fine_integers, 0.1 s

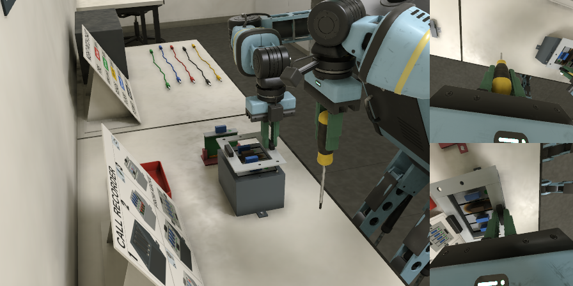R 425 9 146, -1 0 -100, -100 0 1, 11. L 436 313 312, -1 0 -100, 1 -100 0, 29. Base. Camera 794 965 702, -20 -85 -48, -97 25 -4
42509,852,14627,22226,-22141,-46,1120,43557,31279,31224,31412,159,-85,2876,0,0,0

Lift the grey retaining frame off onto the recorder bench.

42505,853,15228,22243,-22144,-6,0,43543,31281,31252,31412,159,-82,0,6,-3,0
